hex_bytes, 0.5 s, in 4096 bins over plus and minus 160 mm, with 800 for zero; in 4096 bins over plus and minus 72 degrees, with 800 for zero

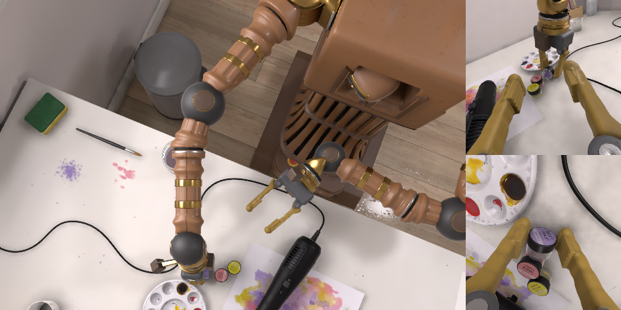R -84 1137 -78, 4 96 -28, 9 28 96, 32. L 65 1031 50, -76 9 -65, -65 0 76, 48. Camera 1910, 0 98 18, 100 0 0

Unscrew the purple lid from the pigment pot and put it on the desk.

778803583925855689BC17F97FE8237DF7FE801850
